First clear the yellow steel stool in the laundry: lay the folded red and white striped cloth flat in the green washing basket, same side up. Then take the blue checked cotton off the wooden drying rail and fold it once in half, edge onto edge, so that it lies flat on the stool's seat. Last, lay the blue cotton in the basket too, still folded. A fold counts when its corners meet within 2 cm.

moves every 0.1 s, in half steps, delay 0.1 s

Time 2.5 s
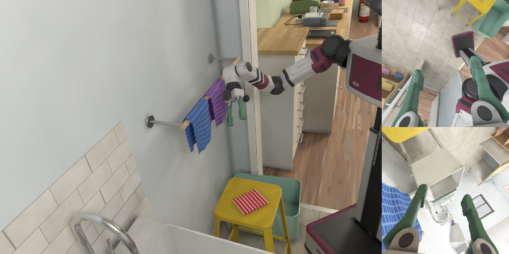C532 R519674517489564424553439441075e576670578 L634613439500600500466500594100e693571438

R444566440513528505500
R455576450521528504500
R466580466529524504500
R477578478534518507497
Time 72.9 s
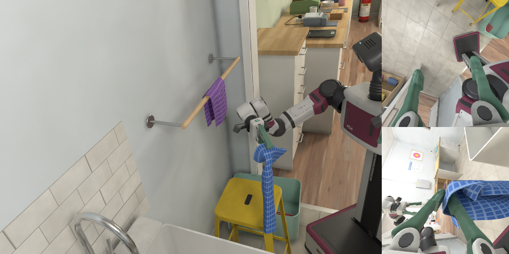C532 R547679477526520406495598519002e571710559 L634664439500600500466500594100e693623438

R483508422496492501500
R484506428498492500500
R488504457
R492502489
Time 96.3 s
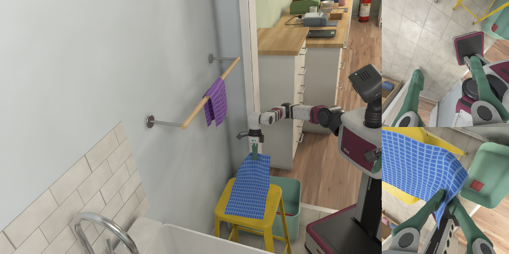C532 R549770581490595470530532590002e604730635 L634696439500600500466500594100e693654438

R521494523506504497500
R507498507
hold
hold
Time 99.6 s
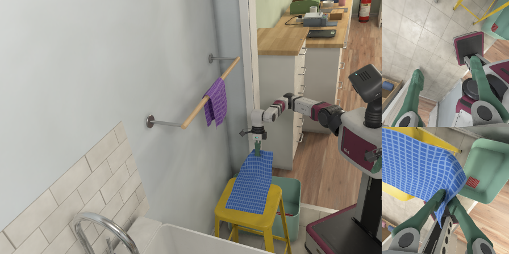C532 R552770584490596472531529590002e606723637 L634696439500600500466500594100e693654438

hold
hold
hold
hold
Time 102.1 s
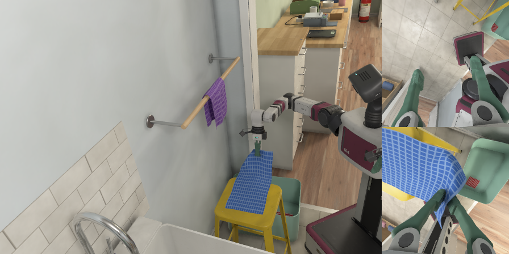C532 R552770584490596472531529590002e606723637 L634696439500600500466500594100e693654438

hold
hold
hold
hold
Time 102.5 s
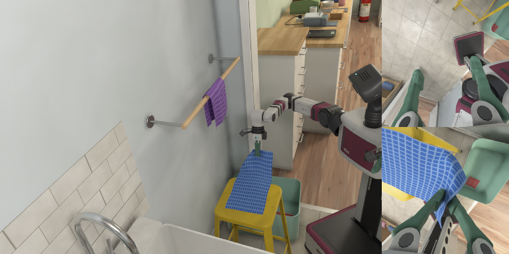C532 R552770584490596472531529590002e606723637 L634696439500600500466500594100e693654438

hold
hold
hold
hold
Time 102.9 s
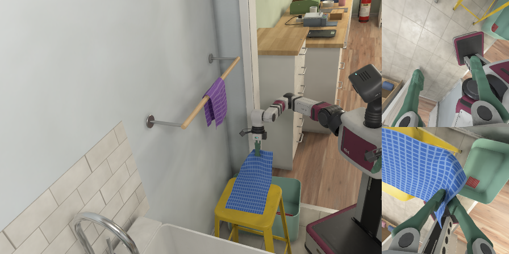C532 R552770584490596472531529590002e606723637 L634696439500600500466500594100e693654438

hold
hold
hold
hold
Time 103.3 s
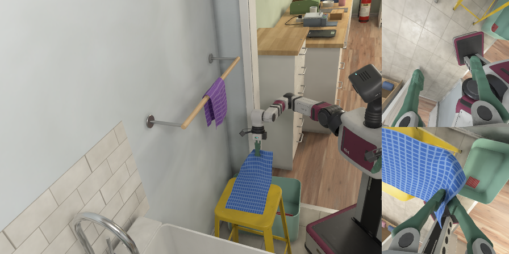C532 R552770584490596472531529590002e606723637 L634696439500600500466500594100e693654438

hold
hold
hold
hold
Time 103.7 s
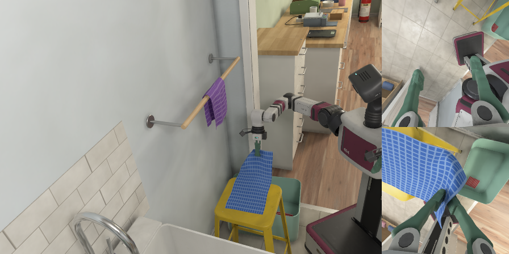C532 R552770584490596472531529590002e606723637 L634696439500600500466500594100e693654438

hold
hold
hold
hold
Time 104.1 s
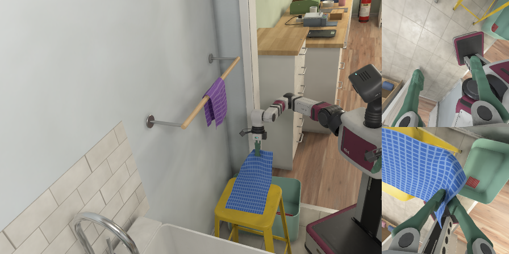C532 R552770584490596472531529590002e606723637 L634696439500600500466500594100e693654438

hold
hold
hold
hold
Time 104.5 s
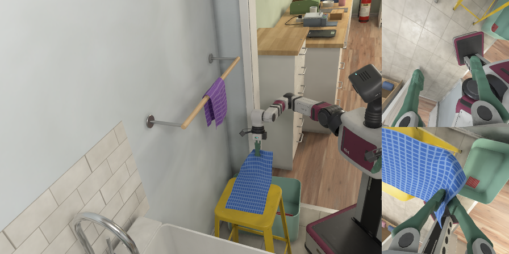C532 R552770584490596472531529590002e606723637 L634696439500600500466500594100e693654438

hold
hold
hold
hold
hold
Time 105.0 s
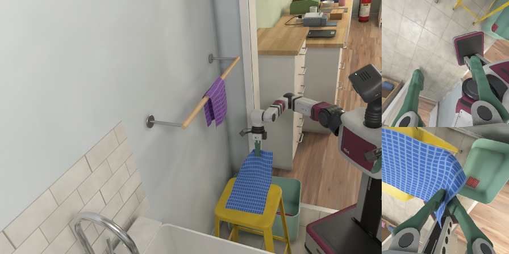C532 R552770584490596472531529590002e606723637 L634696439500600500466500594100e693654438

hold
hold
hold
hold
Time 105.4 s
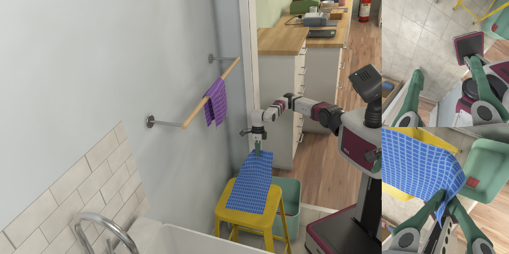C532 R552770584490596472531529590002e606723637 L634696439500600500466500594100e693654438

hold
hold
hold
hold
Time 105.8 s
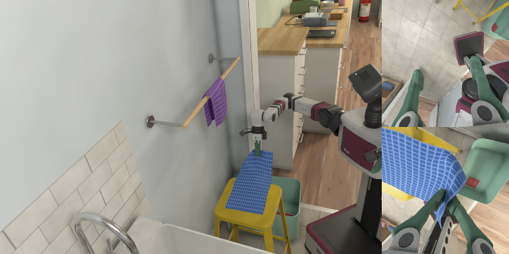C532 R552770584490596472531529590002e606723637 L634696439500600500466500594100e693654438

hold
hold
hold
hold
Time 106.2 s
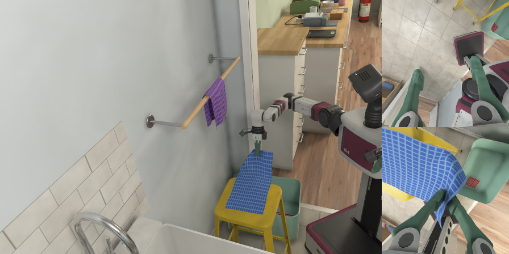C532 R552770584490596472531529590002e606723637 L634696439500600500466500594100e693654438

hold
R494476489494502503500
R487452480488502504500
R484444474486502504500
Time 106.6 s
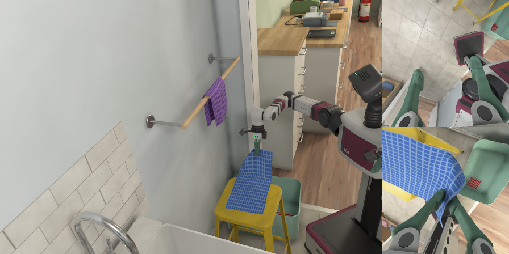C532 R551766583489595470532532589002e606721638 L634695439500600500466500594100e693654438

R481450468486502504500
R481460462488500504500
R482468456490500503500
R481472452490500503500
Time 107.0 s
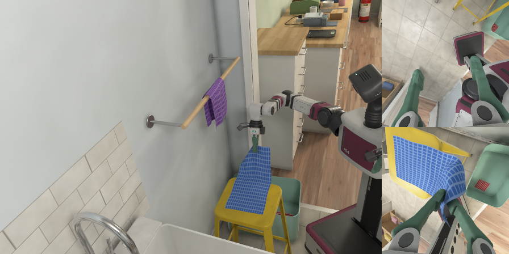C532 R547756575486591462531541586002e603717636 L634695439500600500466500594100e693654438

R479476448492500503500
R478482445492500503500
R478486445492500503500
R478494446492500503500
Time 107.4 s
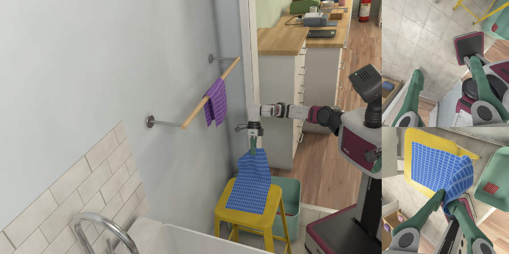C532 R542750562484588455530547583002e590733624 L634695439500600500466500594100e693654438

R480502444492500503500
R480510444492502503500
R478514445493502505500
R478518446493500505500
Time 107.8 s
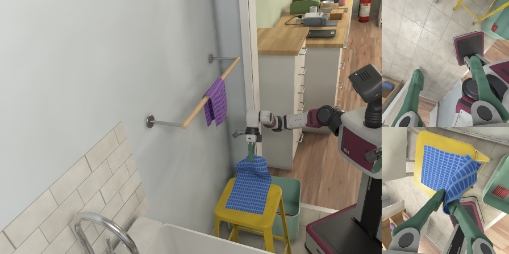C532 R538752551482585451530552580002e584742613 L634695439500600500466500594100e693654438

R480522446492500503500
R483526448494500503500
R483530452497500505500
R482534456496500503500
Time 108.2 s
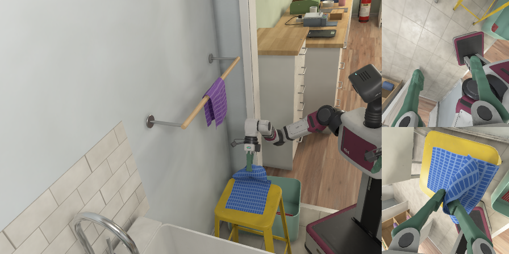C532 R533757539481582447529557577002e581753597 L634695439500600500466500594100e693654438

R484538458496500503500
R484540458
R484542458
R484540456502502500500
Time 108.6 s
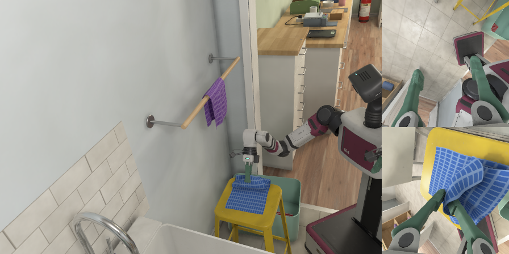C532 R530765530480581445528559576002e583761582 L634695439500600500466500594100e693654438

R484538456506502499500
R484534458512500496500
R484532460518500496500
R484526458523502493500
